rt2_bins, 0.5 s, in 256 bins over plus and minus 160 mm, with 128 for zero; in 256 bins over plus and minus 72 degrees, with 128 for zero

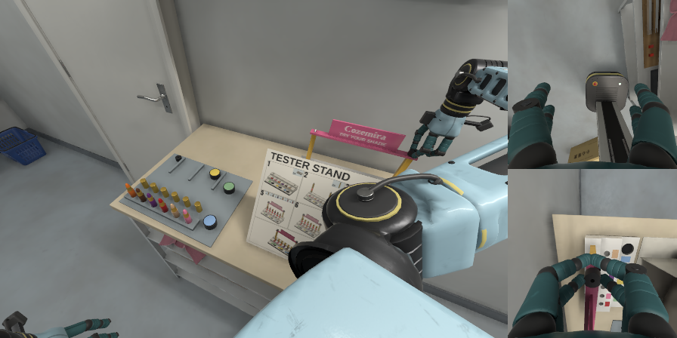R 12 -745 217, 0 0 -100, -31 95 0, 0, tips 19 -7 126, 19 3 125, -19 18 131, -19 -17 131. L 383 149 62, 0 0 -100, 0 -100 0, 112, tips 19 66 131, 19 -66 131, -19 -66 131, -19 66 131. Base. Head -50 45. Camera 103 -65 606, 45 -55 -70, -77 -64 0

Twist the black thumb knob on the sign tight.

0 128 128 128 128 128 128 180 128 99 139 128 165 147 128 168 150 128 88 151 128 128 128 128 128 128 0 128 128 128 128 128 128 128 128 128 128 128 128 128 128 128 128 128
